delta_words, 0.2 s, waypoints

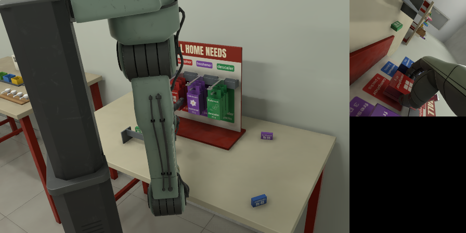R -57 596 1273, 56 5 83, -83 -2 56, 52, tips 19 20 149, 31 91 150, 8 91 150, -14 51 67. Base. Camera 1522, -4 47 88, 100 9 0

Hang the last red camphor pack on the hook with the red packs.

R right 0 close 15t500512498i500494500m500494499r500499501 B500500500
